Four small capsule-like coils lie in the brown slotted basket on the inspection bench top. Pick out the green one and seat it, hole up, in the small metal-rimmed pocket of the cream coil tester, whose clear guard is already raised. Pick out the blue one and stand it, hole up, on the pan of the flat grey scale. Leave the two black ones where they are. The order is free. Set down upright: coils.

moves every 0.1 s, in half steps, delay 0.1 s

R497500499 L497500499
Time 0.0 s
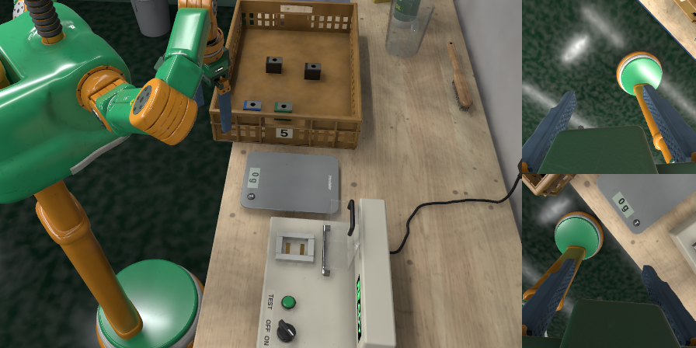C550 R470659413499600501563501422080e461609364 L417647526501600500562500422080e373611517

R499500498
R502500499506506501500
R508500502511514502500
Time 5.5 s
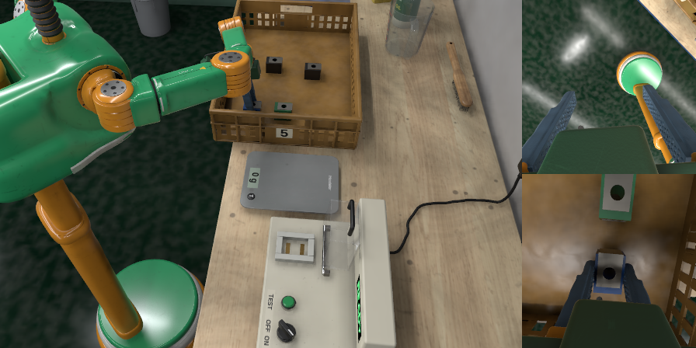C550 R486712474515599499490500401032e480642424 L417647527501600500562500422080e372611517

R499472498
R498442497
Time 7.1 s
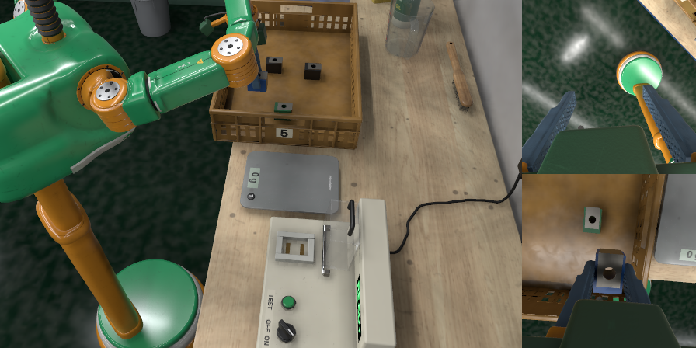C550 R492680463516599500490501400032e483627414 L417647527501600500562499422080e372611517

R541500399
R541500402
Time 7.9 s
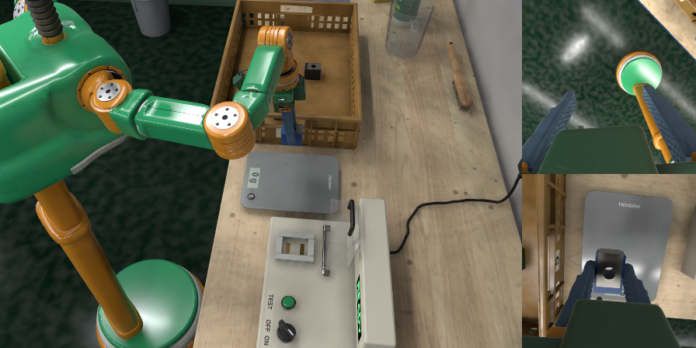C550 R511685422516599500491501400032e482633378 L417646526501600500562500422080e372611517

R510588472
R504582488
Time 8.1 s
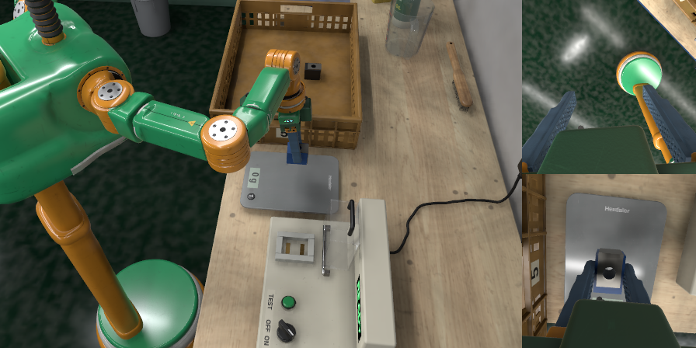C550 R514695418515599499491500400032e480636374 L418646526501600500562500422080e373611517

R499568496e504512502
R497548499e503506505
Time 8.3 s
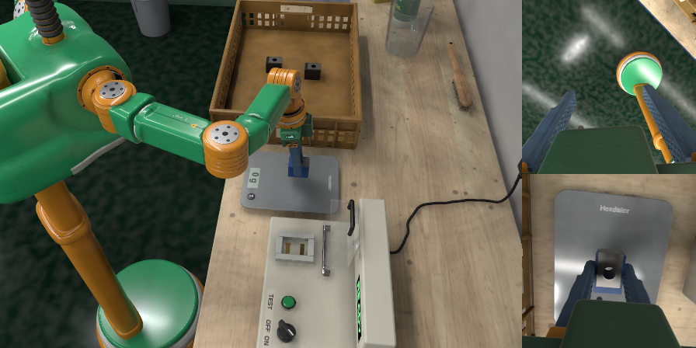C550 R514703417515599498491500400032e480639373 L418647526501600500562500422080e373611517

R497530499
R494516499500498500500
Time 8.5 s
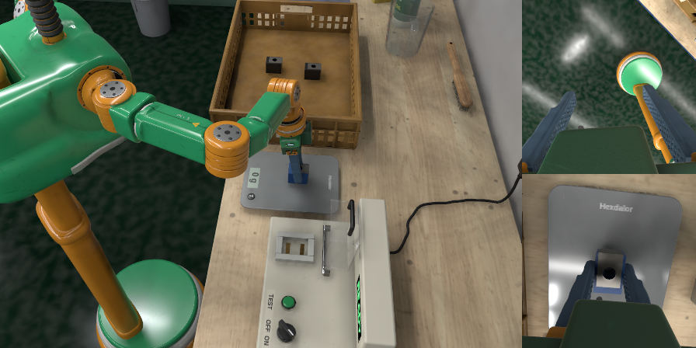C550 R514708417516599499491500400032e480639373 L418647526501600500562500422080e373611517

hold
hold
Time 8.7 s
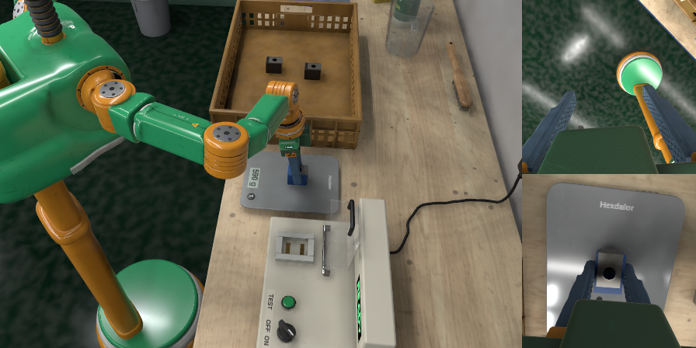C550 R514709417517599499491500400032e480640373 L417646526501600500562500422080e373611517

hold
R499506498499500503525
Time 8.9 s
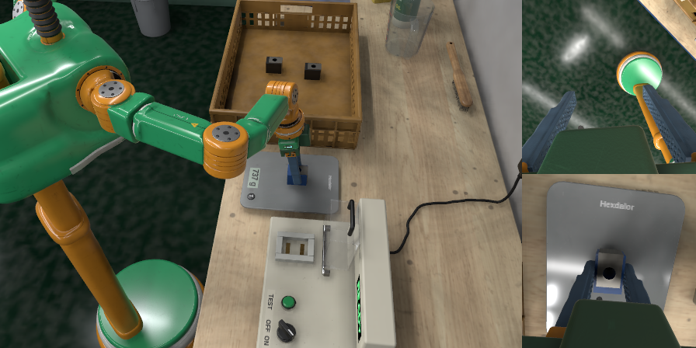C550 R514709417516599499491500400032e480640373 L417647526501600500562500422080e373611517

hold
hold
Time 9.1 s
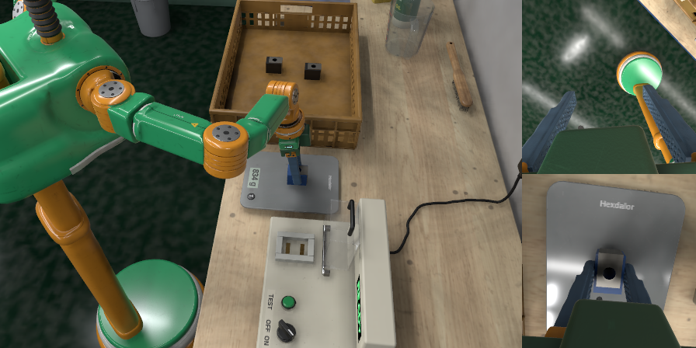C550 R514709417516599499491500400044e480640373 L417647526501600500562500422080e373611517

hold
R497492499
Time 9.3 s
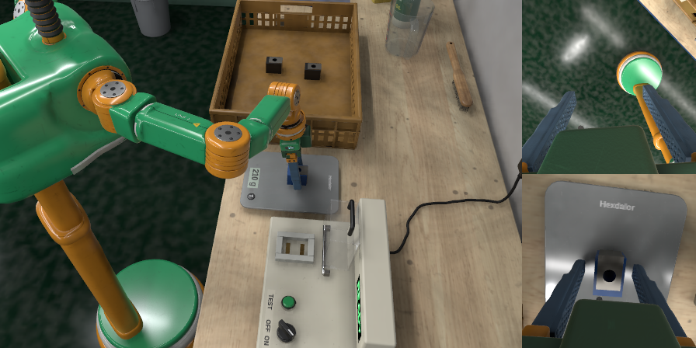C550 R514710417515599499491500400057e480640374 L418647526501600500562500422080e373611517

R497468499
R496442501
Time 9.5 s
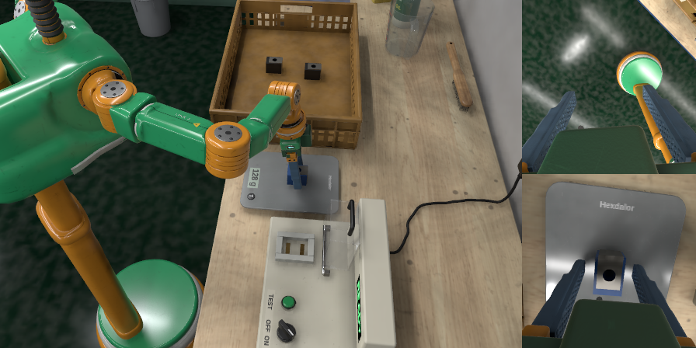C550 R514708417515599499492500400057e480640374 L418647526501600500562500422080e373611517

R496418508
R494406520499500498500
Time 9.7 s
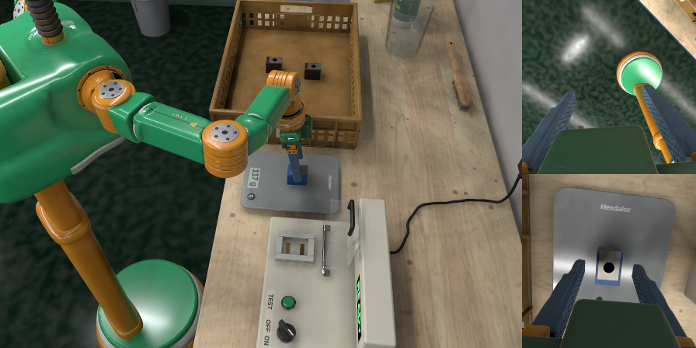C550 R514700417516599499491500400057e480638373 L417646526501600500562500422080e373611517

R491418549
R487442578499500498500
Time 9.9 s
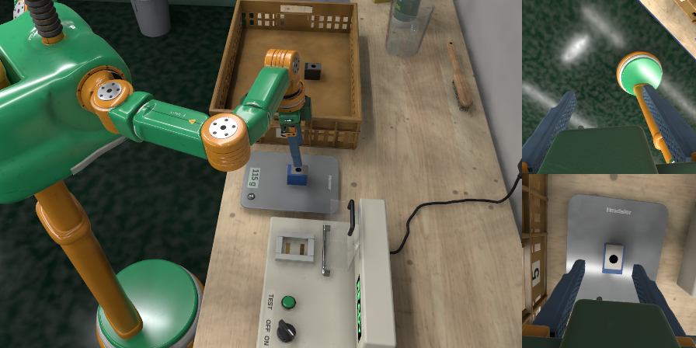C550 R513690420517599499491500400057e480636374 L417646526501600500562500422080e373611517

R484468596501500497500
R483486605501500497500e519480588
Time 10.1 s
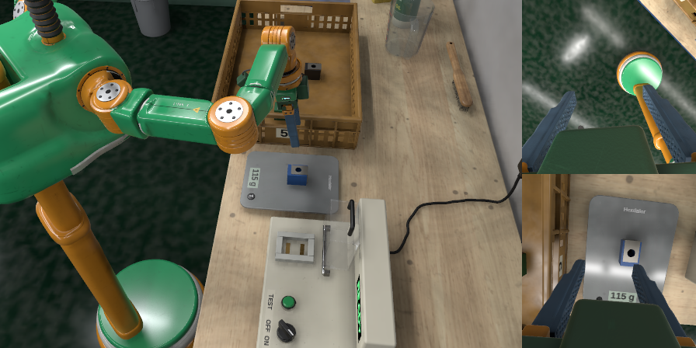C550 R512685430517599498492500400057e483633381 L418646526501600500562500422080e373611517

R482496607501500497500
R482498607502500496500
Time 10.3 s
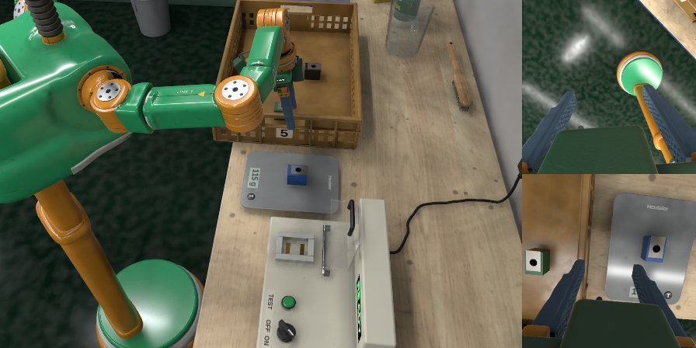C550 R510684442517598498491499400057e485631391 L418647527501600500562500422080e373611517

R482500607502500496500
R484504606502500496500
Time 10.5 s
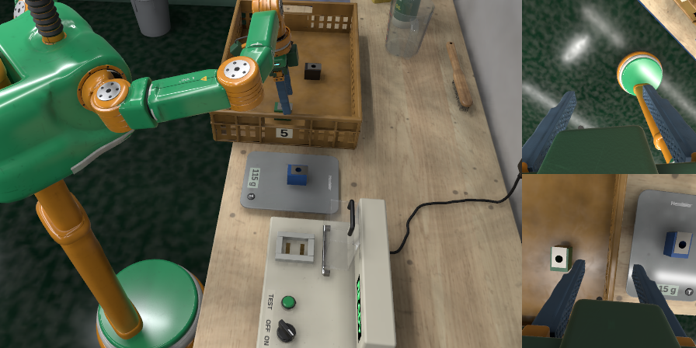C550 R509684450518598497491499400057e485630402 L417647527501600500562500422080e373611517

R487528593502500496500
R491556573504498495500
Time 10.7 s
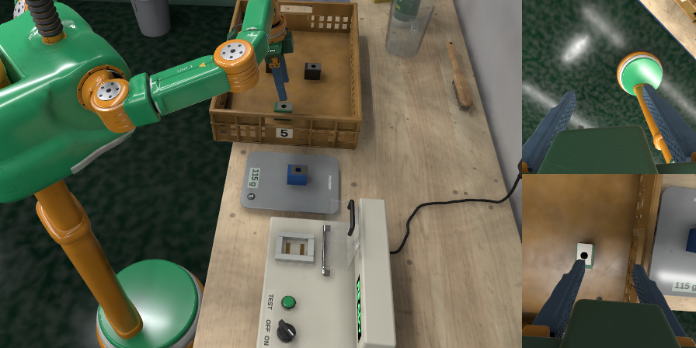C550 R506686465519598497491498400057e483630414 L417647527501600501562500422080e372611517

R498566540
R502560513
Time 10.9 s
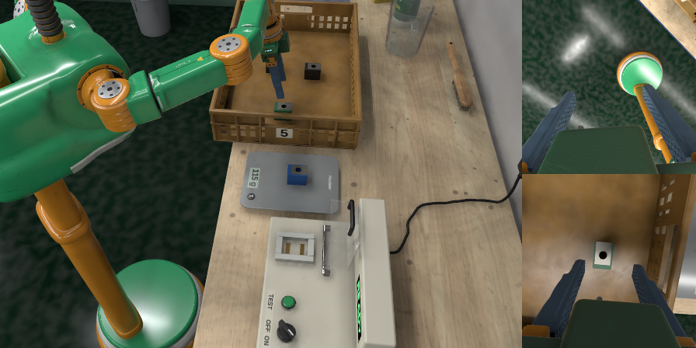C550 R505693472520598497491499400057e481632422 L417647527501600500562500422080e372611517

R503536501
R501512497
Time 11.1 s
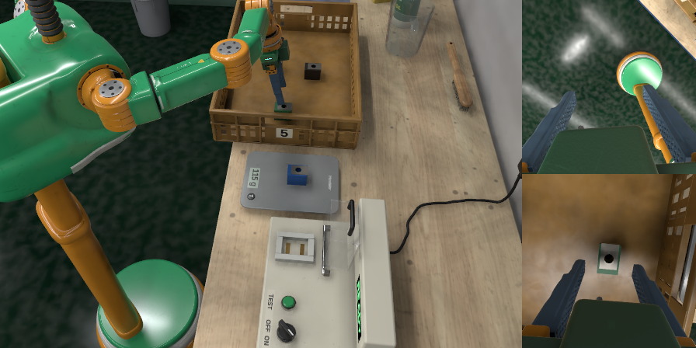C550 R506698473520598498491499400057e480636424 L417647527501600500562500422080e372611517

R498502497
hold
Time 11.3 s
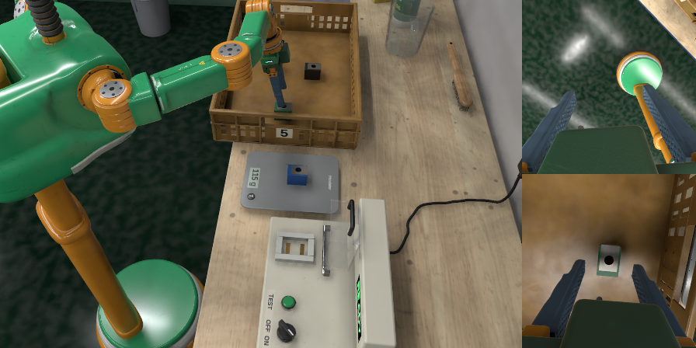C550 R506699472521598498492500400057e480637424 L417646526501600500562500422080e372611517

hold
R502520496500502500500
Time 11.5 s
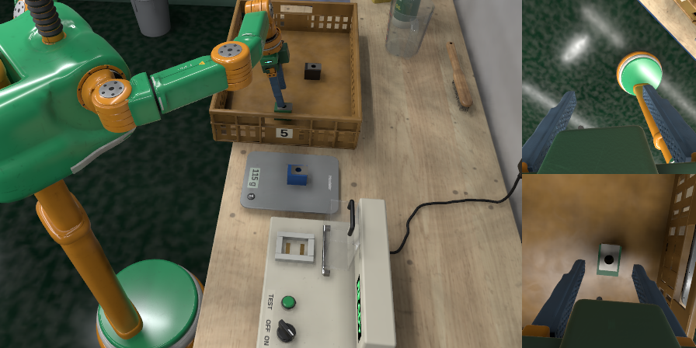C550 R506699472521598498492500400057e481637423 L417647527501600500562500422080e372611517

R504538495
R504544495500502500500
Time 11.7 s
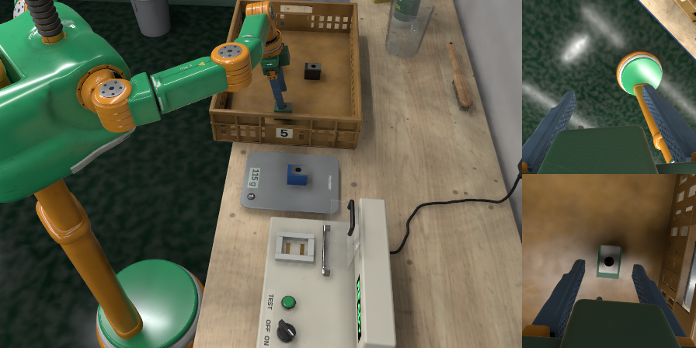C550 R506702472521598498491500400057e480638424 L417647527501600500562500422080e372611517

R505542497
R503534498
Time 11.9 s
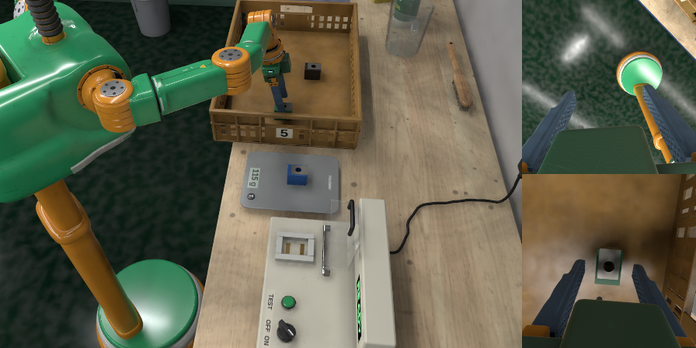C550 R507707472520598498490500400057e480640424 L417647527501600500562500422080e372611517

R501526497
R498514497
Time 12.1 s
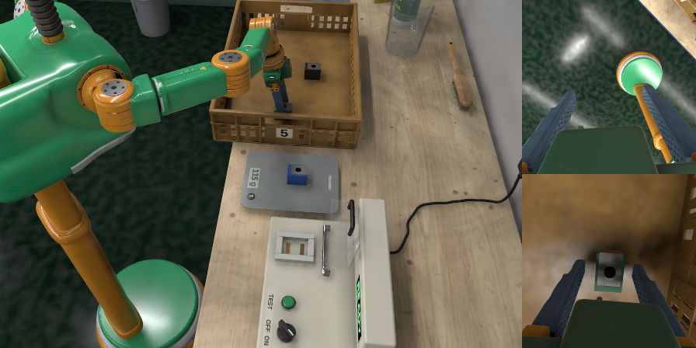C550 R507711472520598498490500401057e480642425 L417647527501600500562500422080e372611517

hold
hold
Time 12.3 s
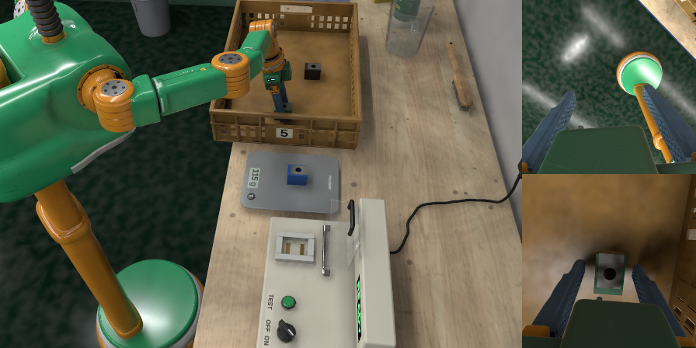C550 R507712472520598498490500400057e479643425 L417647527501600500562500422080e372611517

R499498496500500500464
hold
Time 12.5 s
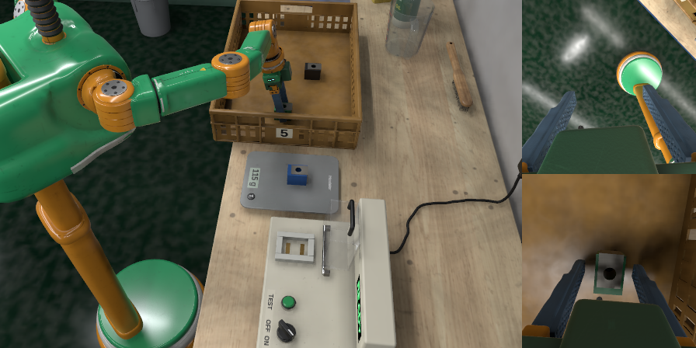C550 R507712472521598498490500400057e480643425 L417647527501600500562500422080e372611517

hold
hold
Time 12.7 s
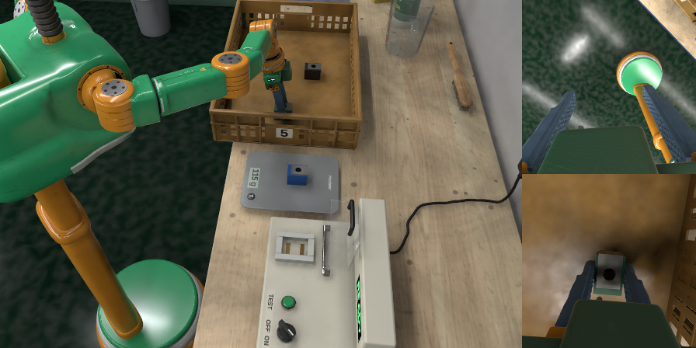C550 R507712472520598498490500400032e480643425 L417647527501600500562500422080e372611517

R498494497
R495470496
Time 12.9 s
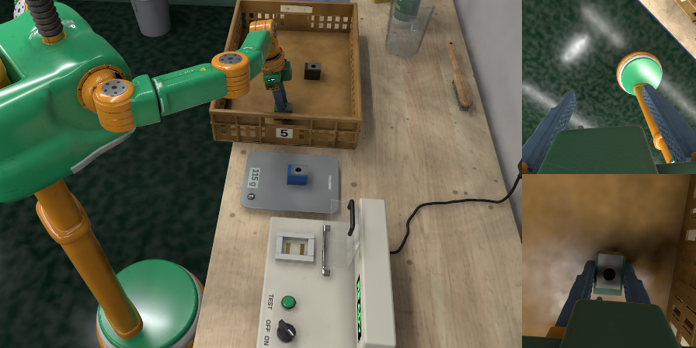C550 R507712472520598498490500400032e479643425 L417647527501600500562500422080e372611517

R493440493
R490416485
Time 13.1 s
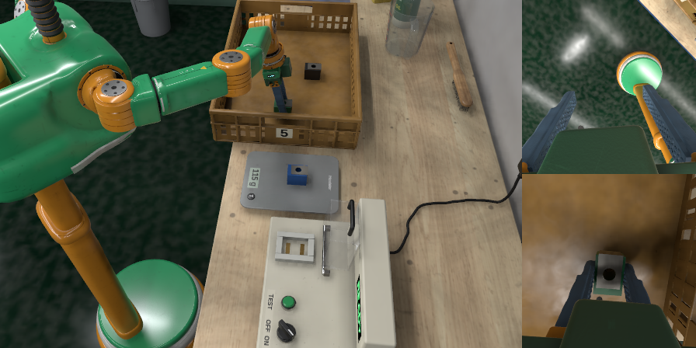C550 R507707472521598498490500400032e480642424 L417647527501600500562500422080e372611517

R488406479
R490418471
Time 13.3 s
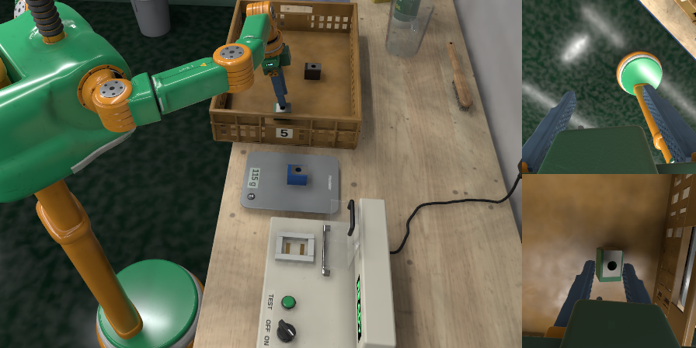C550 R506697471521598499490501400033e481637422 L417647527501600500562500422080e372611517

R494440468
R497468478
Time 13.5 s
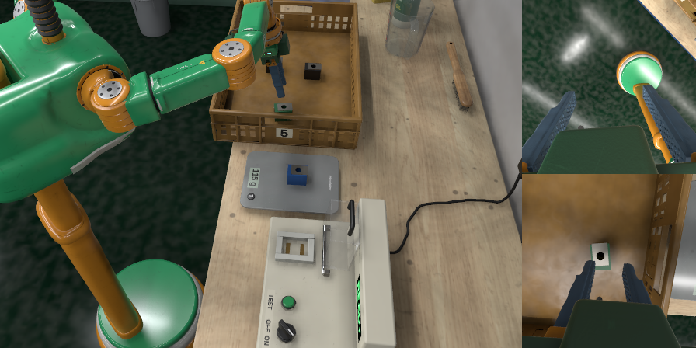C550 R505689468521598499490501400033e482632419 L417647527501600500562500422080e372611517

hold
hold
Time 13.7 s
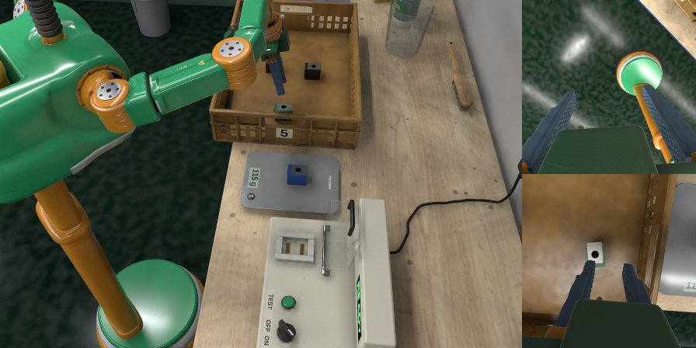C550 R505686466521598498490500400032e483630417 L417647526501600500562500422080e372611517

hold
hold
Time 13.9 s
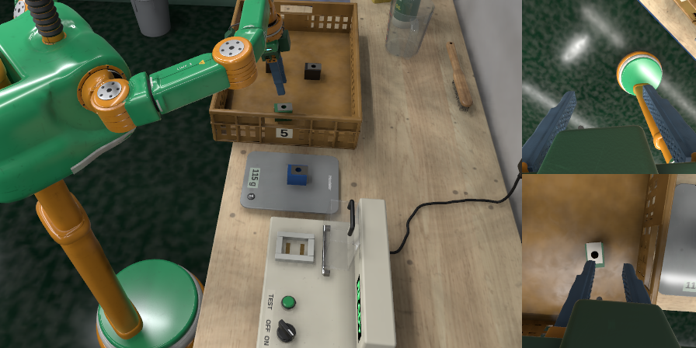C550 R506686466521598498490500400032e483630417 L417647527501600500562500422080e373611517

hold
R501522504501494502536
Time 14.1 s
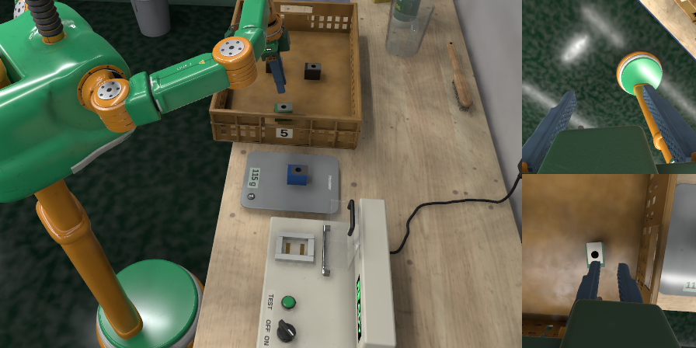C550 R505686466521598498490500400021e483630417 L417647527501600500562500422080e372611517

R503548515501486504500
R503566522500480507500
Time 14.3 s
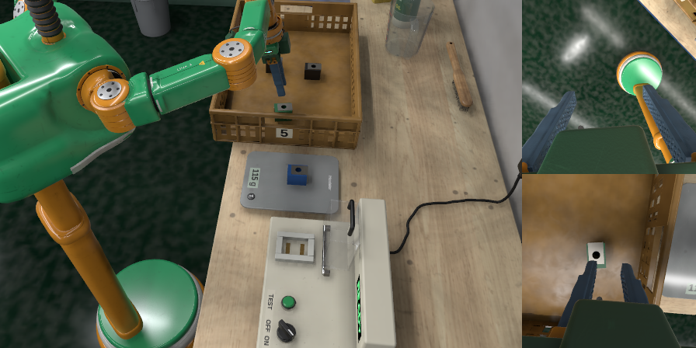C550 R506690467520598498493500400039e483631417 L417646526501600500562500422080e372611517

R504578521502478506500
R504576514502486503500
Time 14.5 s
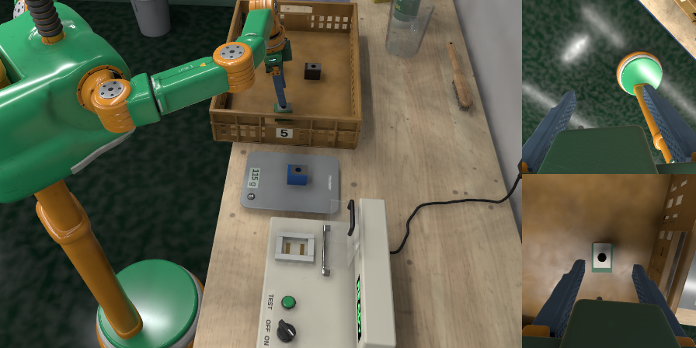C550 R506698470517599499501499400057e482635420 L417647527501600500562500422080e372611517

R503562505
R503546501
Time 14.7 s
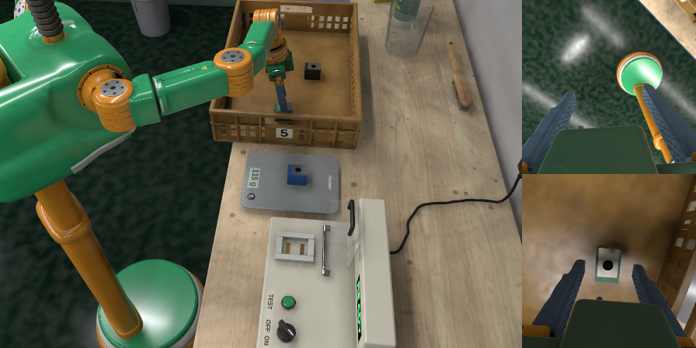C550 R507706472515599500505499400057e481640422 L417647527501600500562500422080e372611517

R501532497
R499516496
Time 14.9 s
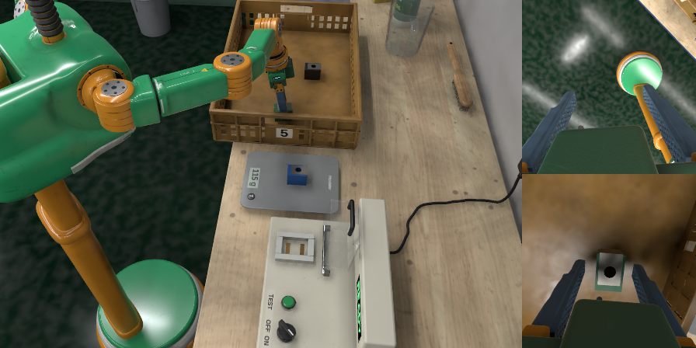C550 R507710472515599500505500400057e480642423 L417647527501600500562500422080e372611517

hold
hold
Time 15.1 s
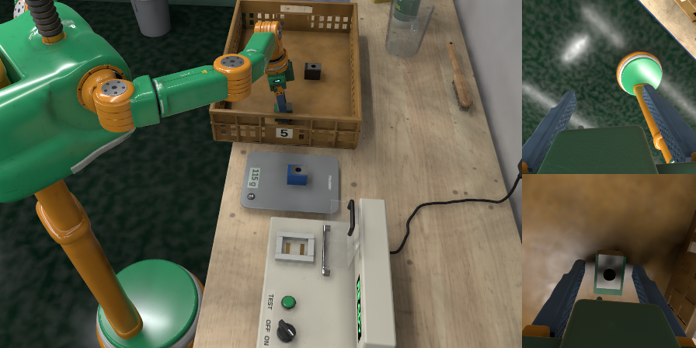C550 R507712472516599501505500400057e480644423 L417647527501600500562500422080e372611517

hold
R498500497500500500464
hold
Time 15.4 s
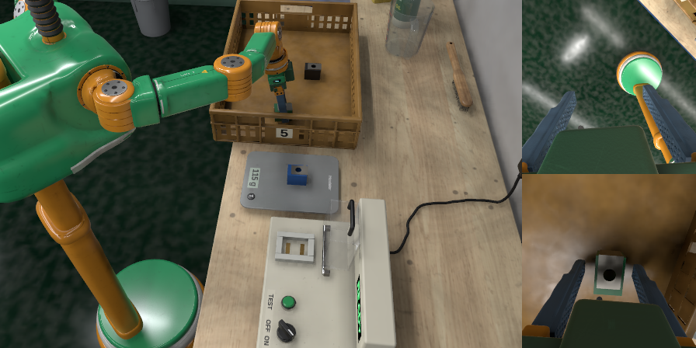C550 R507712472516599501505500400057e480644423 L417647527501600500562500422080e372611517

hold
hold
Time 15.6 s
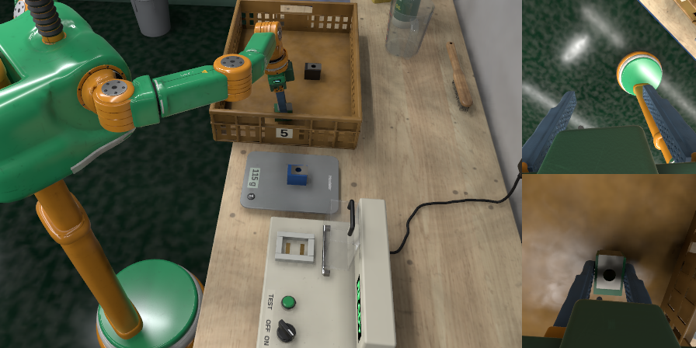C550 R507712472516599501505500400032e480644423 L417647527501600500562500422080e372611517

hold
hold
R497484495
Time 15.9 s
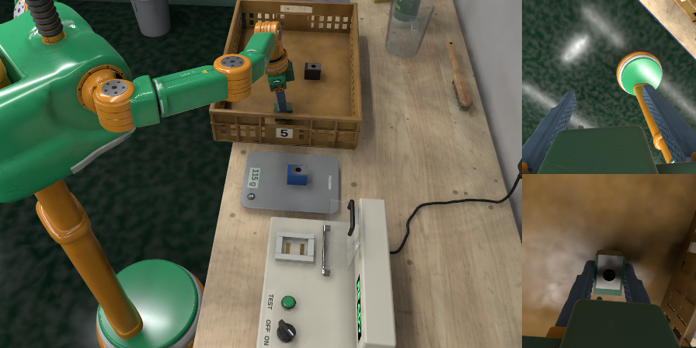C550 R507712472516599501505500400032e480644423 L417647527501600500562500422080e372611517

R494456494
R491426489
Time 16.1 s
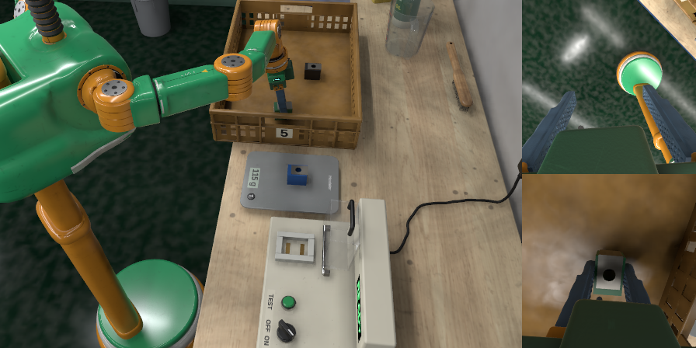C550 R507709472516599501505500400032e481643423 L417647527501600500562500422080e372611517

R489406483
R489408476
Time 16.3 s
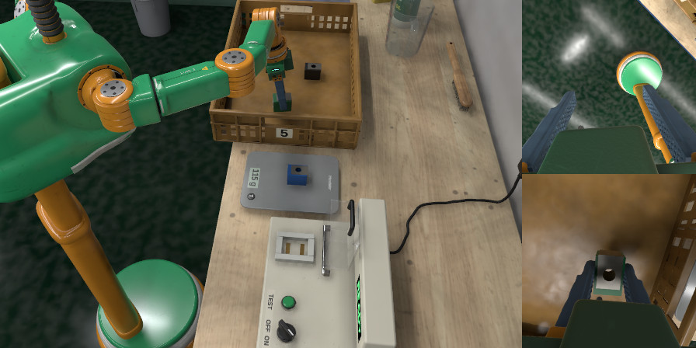C550 R506700471516599501505500400032e482639421 L417647527501600500562500422080e372611517

R492426469498502501500
R494454473
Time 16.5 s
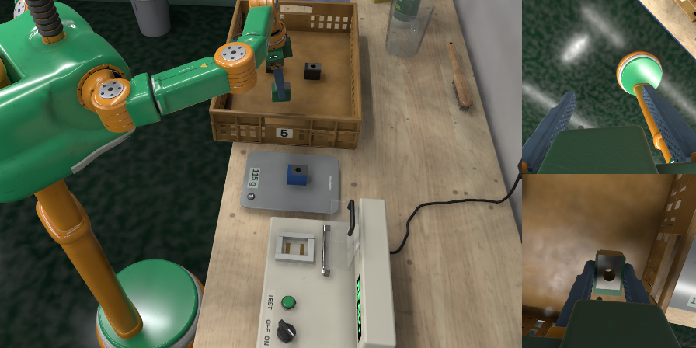C550 R505690468516599501505501400032e483634418 L417647527501600500562500422080e372611517

R497482485
hold
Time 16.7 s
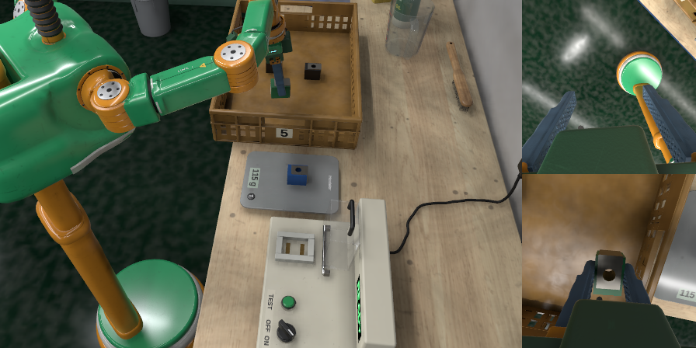C550 R505686466516599501505500400032e483631415 L417647526501600500562500422080e372611517

hold
hold
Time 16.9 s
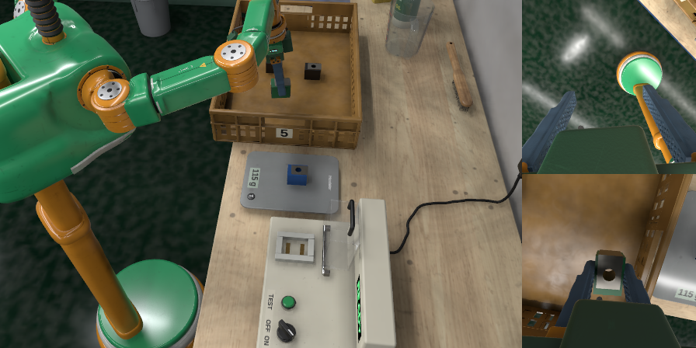C550 R505686466516599500505500400032e483631415 L417647527501600500562500422080e372611517

R497476488
R499458472500502500500
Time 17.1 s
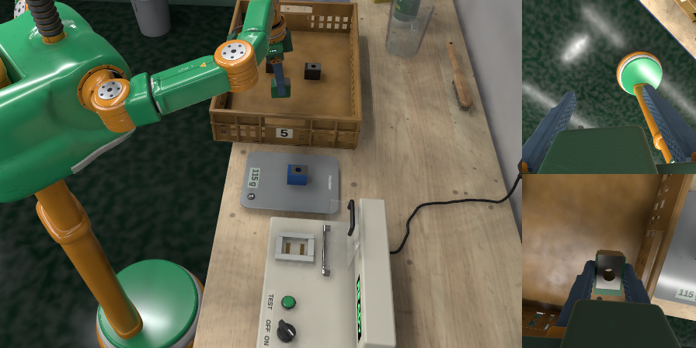C550 R505686465516599500505500400032e483631415 L417647527501600500562500422080e372611517

R499470441
R499490412501504502500
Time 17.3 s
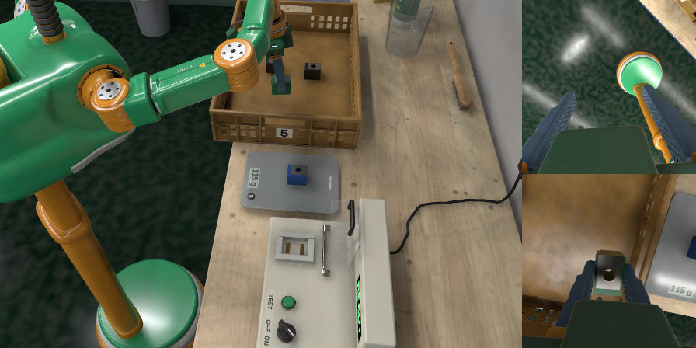C550 R505681462516599501504500400032e484629413 L417647527501600500562500422080e372611517

R501498396
R502500394497504502500
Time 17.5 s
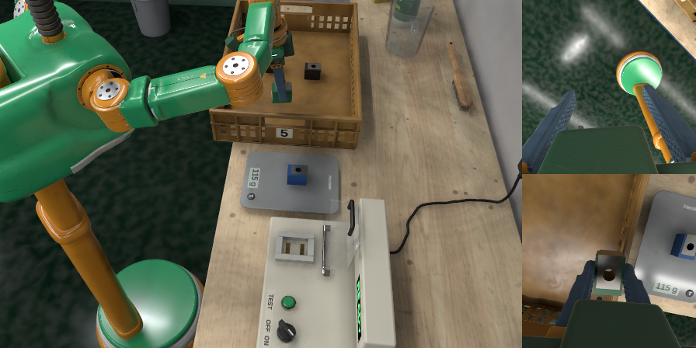C550 R506680452516599502503501400032e485629403 L417647527501600500562499422080e372611517

R503502395497504502500
R501502396497504502500
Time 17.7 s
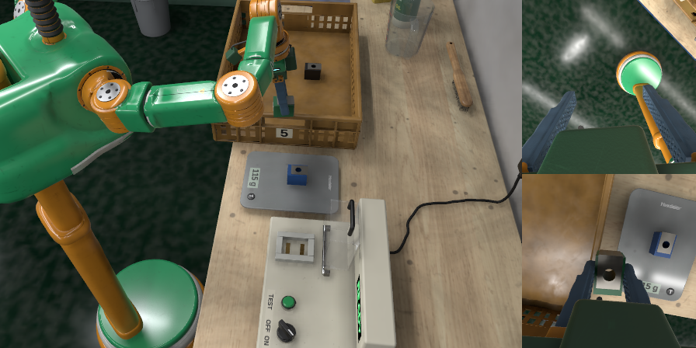C550 R507680443516599502502501400032e485630393 L417646526501600500562500422080e372611517

R500500397498506501500
R498500398
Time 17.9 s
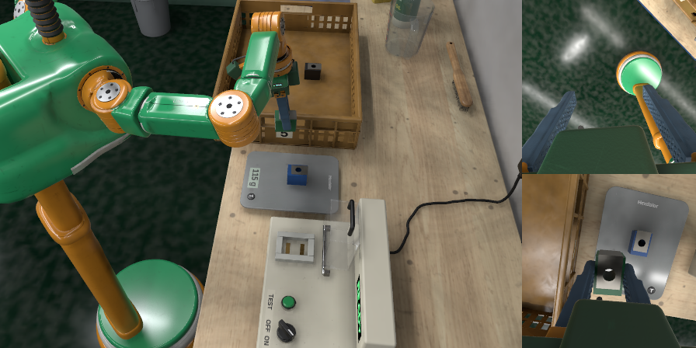C550 R507680429516599501500501400032e483631383 L418647526501600500562500422080e372611517

R500500397497504502500
R500500397497504502500
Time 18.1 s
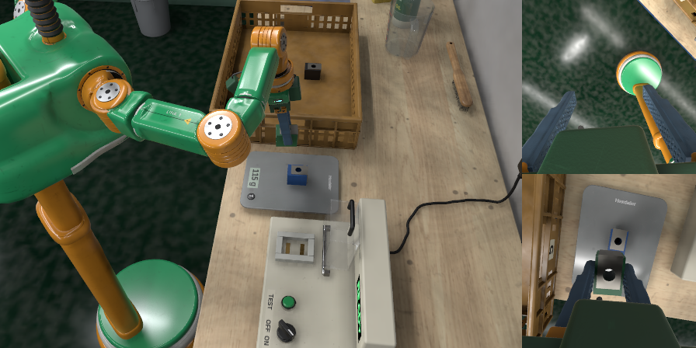C550 R508680418516599501499502400032e479633373 L417647526501600500562500422080e372611517

R500502397498504501500
R501502399497504499500
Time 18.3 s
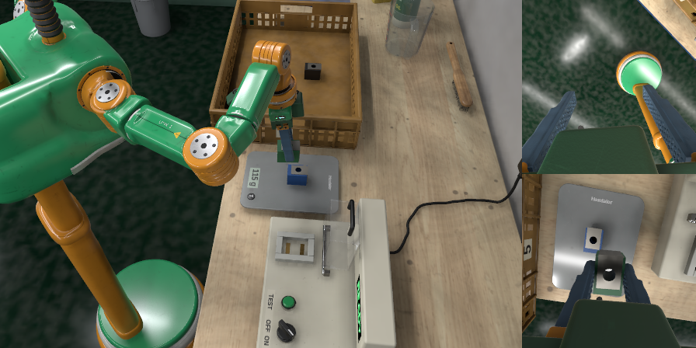C550 R509680407515599501497502400032e475635366 L418646526501600500562500422080e373611517

R501500399497506499500
R499500400
